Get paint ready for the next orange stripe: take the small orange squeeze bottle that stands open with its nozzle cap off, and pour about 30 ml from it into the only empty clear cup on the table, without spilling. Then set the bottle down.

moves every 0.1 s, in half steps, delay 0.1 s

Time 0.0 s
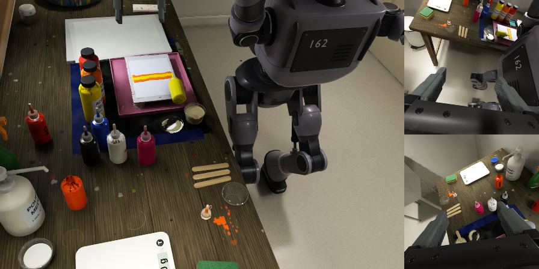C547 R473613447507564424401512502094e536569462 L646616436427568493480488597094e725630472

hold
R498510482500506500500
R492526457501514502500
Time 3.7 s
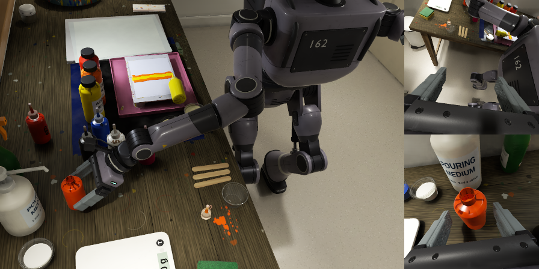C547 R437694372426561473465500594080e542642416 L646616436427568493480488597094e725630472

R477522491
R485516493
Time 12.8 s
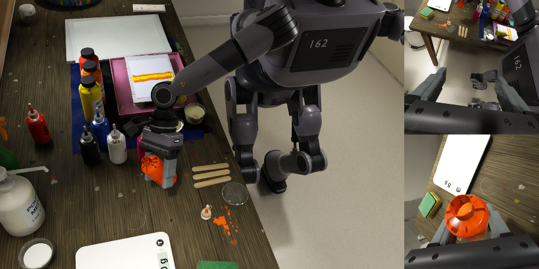C547 R493679374498582442427538556052e551599426 L646616436427568494480488597094e725630472

R611504513499480481500
R611506513498478480500
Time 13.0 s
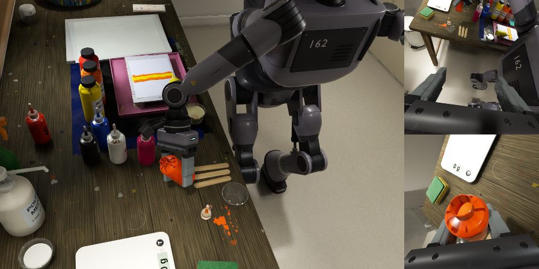C547 R505679375509581442426544551052e555596429 L646616436427568493480488597094e725630472

R614510514500478478500
R614512514501480480500
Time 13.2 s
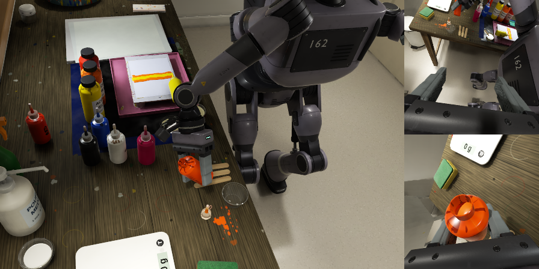C547 R517680376519579442426550544052e559594430 L646616436427568493480488597094e725630472

R613514517499478481500e523492513
R608514516498478480500
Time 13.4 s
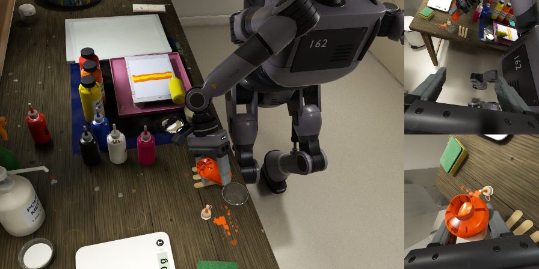C547 R529682378529578444426555539052e563593432 L646616436427568493480488597094e725630472

R605514515497478478500e527510501
R601516513498478480500e538522496
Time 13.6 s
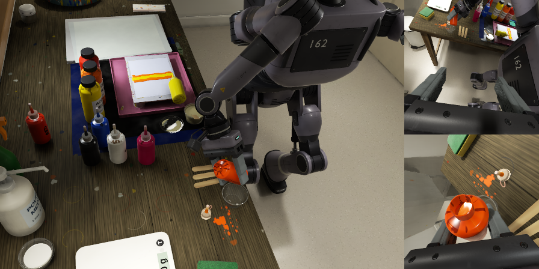C547 R541683379540574446428562532052e565592433 L645616436427568493480488597094e725630472

R588516515499480481500e527520496
R568512514499484484500e512512496
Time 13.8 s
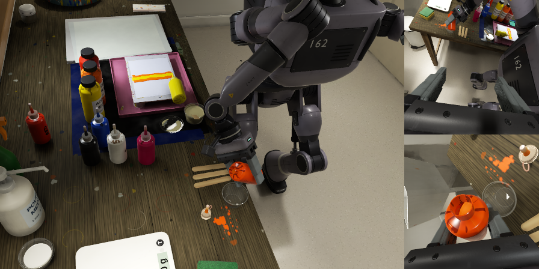C547 R552685380549571449430567526052e569594433 L646616436427568493480488597094e725630472

R537506508500490490500e502504496
hold
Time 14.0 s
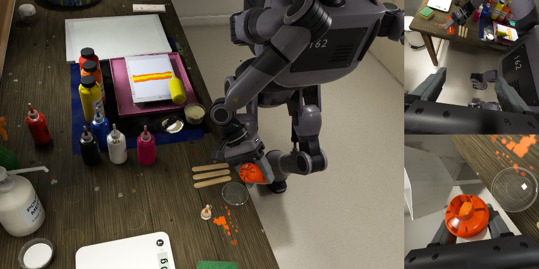C547 R558686382555568452432571522052e570596432 L646616436427568493480488597094e725630472

R500500500
hold
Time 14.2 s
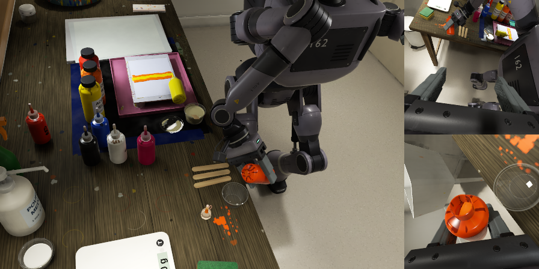C547 R559686382556568452433571522052e570596432 L646616436427568493480488597094e725630472

hold
hold
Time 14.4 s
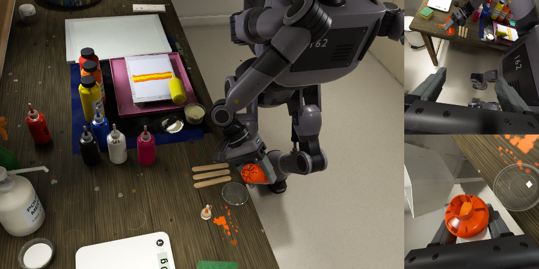C547 R559686382556568452433571522052e570596432 L646616436427568493480488597094e725630472

hold
hold
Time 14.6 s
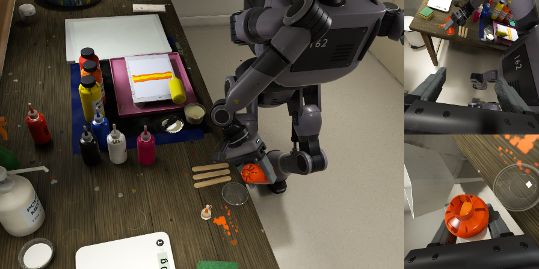C547 R559686382556568452433571522052e570596432 L646616436427568493480488597094e725630472

hold
hold
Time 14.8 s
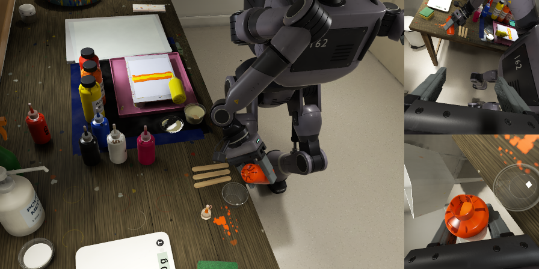C547 R559686382556568452433571522052e570596432 L646616436427568493480488597094e725630472

hold
hold
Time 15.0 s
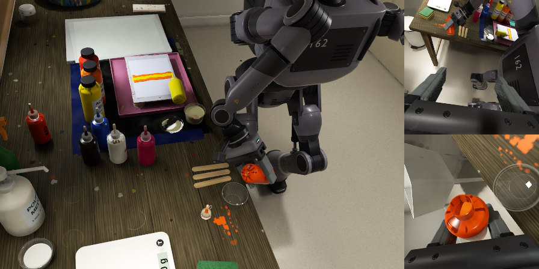C547 R559686382556568452433571522052e570596432 L646616436427568493480488597094e725630472

hold
hold
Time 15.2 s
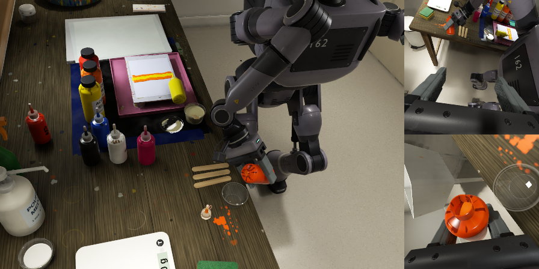C547 R559686382556568452433571522052e570596432 L646616436427568493480488597094e725630472

hold
hold
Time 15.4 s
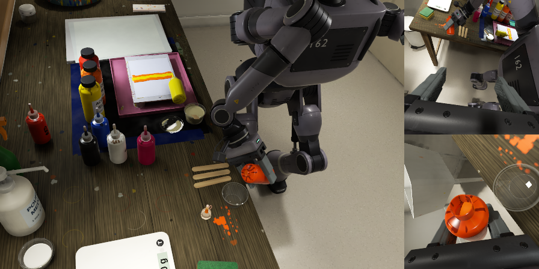C547 R559686382556568452433571522052e570596432 L646616436427568493480488597094e725630472

hold
hold
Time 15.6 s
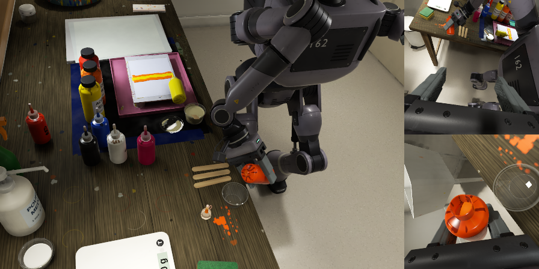C547 R559686382556568452433571522052e570596432 L646616436427568493480488597094e725630472

hold
hold
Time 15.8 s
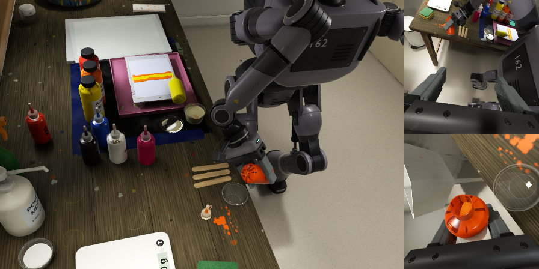C547 R559686382556568452433571522052e570596432 L646616436427568493480488597094e725630472

hold
hold
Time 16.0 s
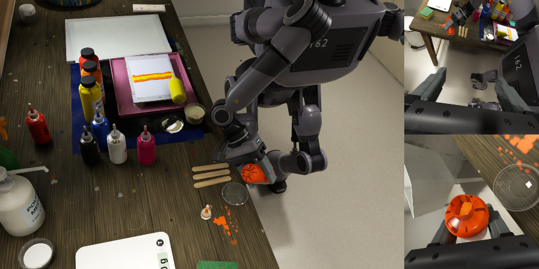C547 R559686382556568452433571522052e570596432 L646616436427568493480488597094e725630472

hold
hold
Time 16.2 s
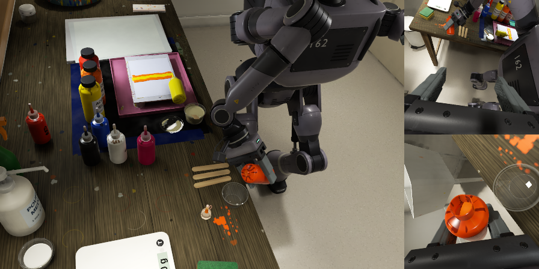C547 R559686382556568452433571522052e570596432 L646616436427568493480488597094e725630472

hold
hold
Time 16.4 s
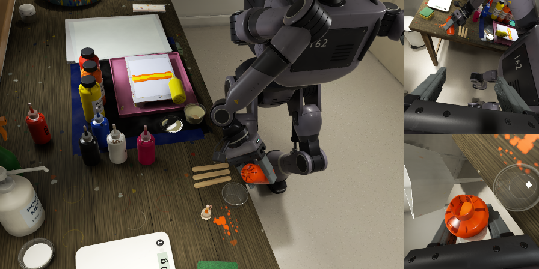C547 R559686382556568452433571522052e570596432 L646616436427568493480488597094e725630472

hold
hold
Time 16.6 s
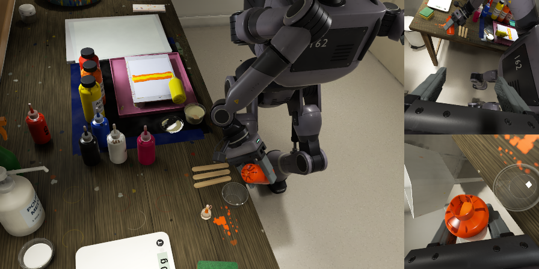C547 R559686382556568452433571522052e570596432 L646616436427568493480488597094e725630472

hold
hold
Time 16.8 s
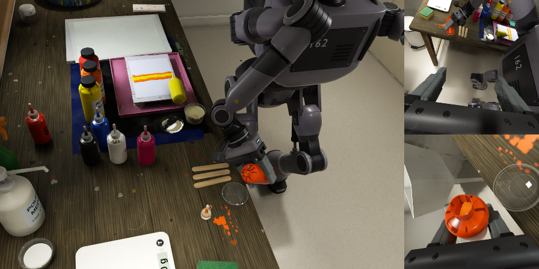C547 R559686382556568452433571522052e570596432 L646616436427568493480488597094e725630472

hold
hold
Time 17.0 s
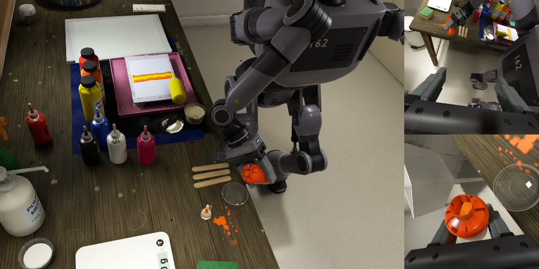C547 R559686382556568452433571522052e570596432 L646616436427568493480488597094e725630472

hold
hold
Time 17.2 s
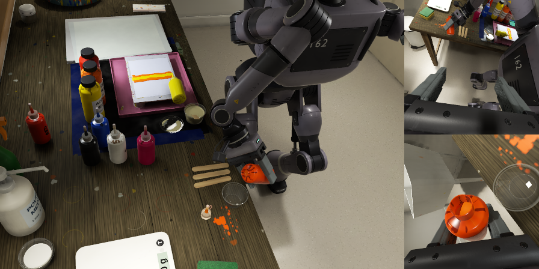C547 R559686382556568452433571522052e570596432 L646616436427568493480488597094e725630472

hold
hold
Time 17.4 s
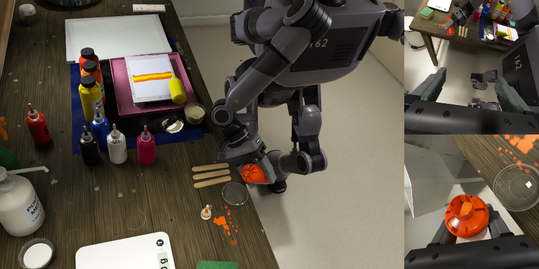C547 R559686382556568452433571522052e570596432 L646616436427568493480488597094e725630472

hold
hold
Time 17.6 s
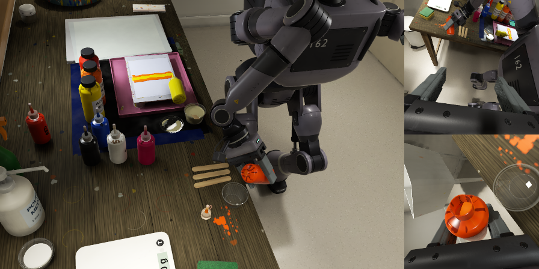C547 R559686382556568452433571522052e570596432 L646616436427568493480488597094e725630472

hold
hold
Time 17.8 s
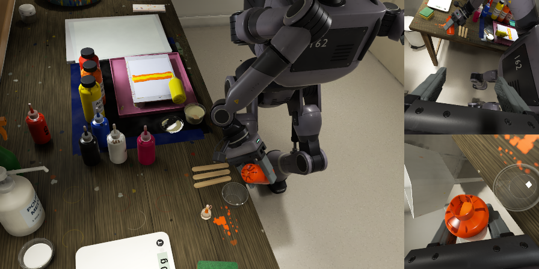C547 R559686382556568452433571522052e570596432 L646616436427568493480488597094e725630472

hold
hold
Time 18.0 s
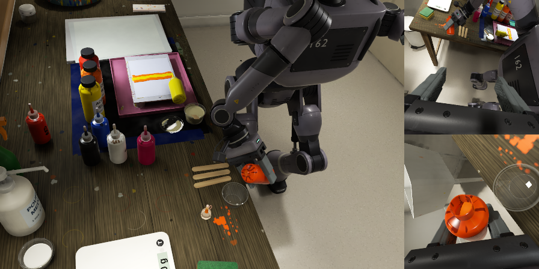C547 R559686382556568452433571522052e570596432 L646616436427568493480488597094e725630472

hold
hold
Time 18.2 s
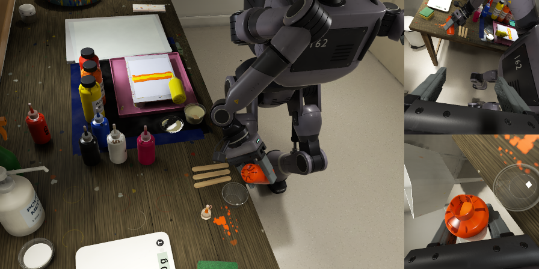C547 R559686382556568452433571522052e570596432 L646616436427568493480488597094e725630472

hold
hold
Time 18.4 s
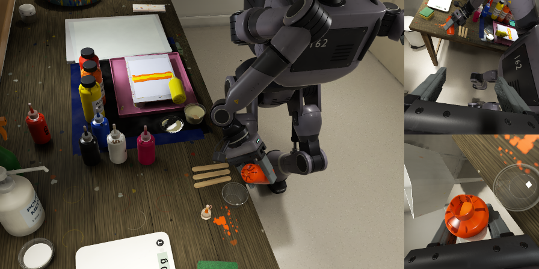C547 R559686382556568452433571522052e570596432 L646616436427568493480488597094e725630472

hold
hold
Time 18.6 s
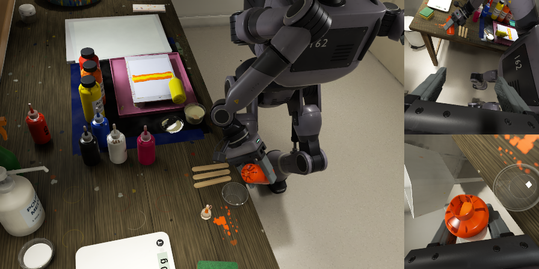C547 R559686382556568452433571522052e570596432 L646616436427568493480488597094e725630472

hold
hold
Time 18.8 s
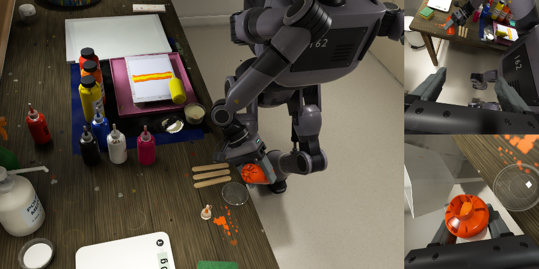C547 R559686382556568452433571522052e570596432 L646616436427568493480488597094e725630472

hold
hold
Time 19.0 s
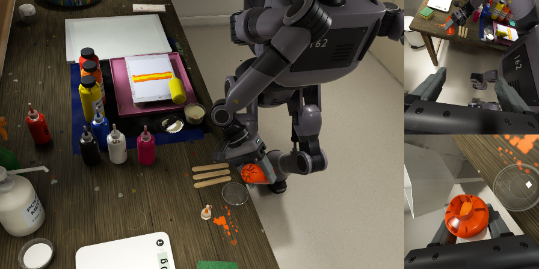C547 R559686382556568452433571522052e570596432 L646616436427568493480488597094e725630472

hold
hold
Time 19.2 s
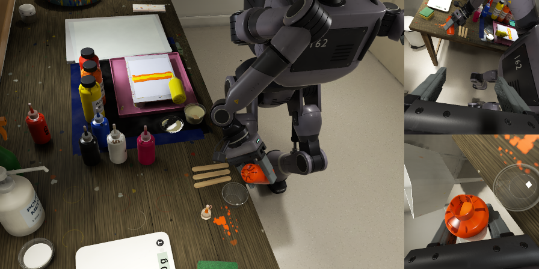C547 R559686382556568452433571522052e570596432 L646616436427568493480488597094e725630472

hold
hold
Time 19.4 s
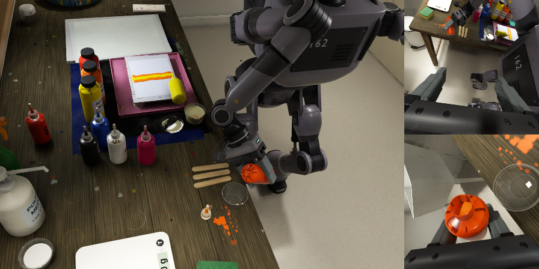C547 R559686382556568452433571522052e570596432 L646616436427568493480488597094e725630472

hold
hold
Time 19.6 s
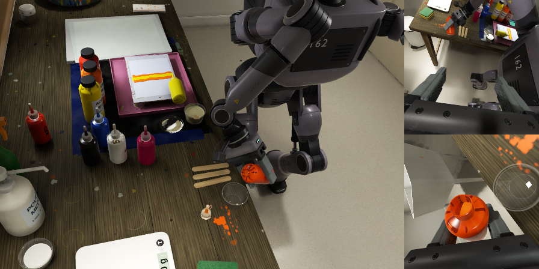C547 R559686382556568452433571522052e570596432 L646616436427568493480488597094e725630472

R507506503506500488500e495516489
R511512505512500475500e489532476
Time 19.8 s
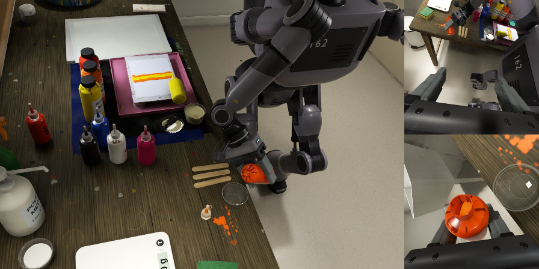C547 R559686382557567453433571522052e570596432 L646616436427568493480488597094e725630472

R511514505516500470500e484540470
R509510506516500470500e485540471
